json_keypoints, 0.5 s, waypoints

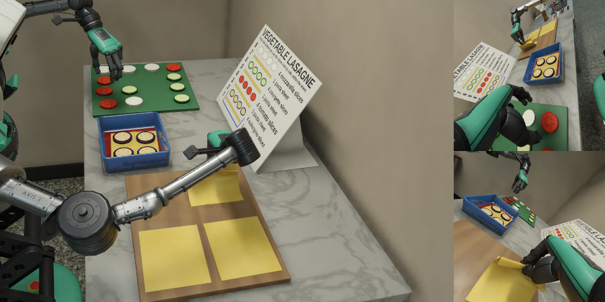R 608 -176 88, 2 29 -96, 6 96 29, 0, tips 16 38 125, 26 47 125, 6 49 127, -10 43 56, -22 42 51. L 399 302 123, 1 -1 -100, -57 82 -1, 61, tips 15 -8 124, 24 -85 125, 6 -85 125, -10 -40 66, -21 -40 59. Base. Camera 317 -1045 771, 28 77 -57, 95 -30 6
{"right": {"points": [606.4, -210.6, 202.4, 607.7, -185.6, 84.6, 608.9, -166.5, 90.4], "thumb": [15.7, 38.1, 124.9], "index": [26.3, 47.2, 124.7], "middle": [5.9, 48.6, 126.6], "ring": [-10.1, 43.4, 55.7], "little": [-21.7, 41.8, 50.5]}, "left": {"points": [398.5, 303.2, 242.6, 376.0, 335.2, 122.1, 422.4, 268.3, 123.2], "thumb": [14.9, -8.5, 124.4], "index": [23.8, -85.0, 125.2], "middle": [6.2, -84.8, 124.9], "ring": [-9.9, -40.4, 66.2], "little": [-21.0, -39.6, 59.0]}, "base": [0.0, 0.0, 0.000]}

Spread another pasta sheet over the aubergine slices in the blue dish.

{"right": {"points": [606.9, -199.1, 174.1, 609.2, -160.1, 60.2, 610.3, -141.5, 68.4], "thumb": [19.1, 68.8, 110.2], "index": [18.7, 34.5, 118.8], "middle": [4.1, 33.6, 117.2], "ring": [-10.4, 43.0, 55.8], "little": [-21.2, 41.5, 50.7]}, "left": {"points": [398.5, 303.2, 242.6, 375.9, 335.2, 122.1, 422.4, 268.2, 123.1], "thumb": [15.0, -7.9, 124.4], "index": [23.8, -84.6, 125.2], "middle": [6.2, -85.0, 125.0], "ring": [-9.9, -40.5, 66.3], "little": [-21.5, -39.5, 58.3]}, "base": [0.0, -0.1, 0.000]}
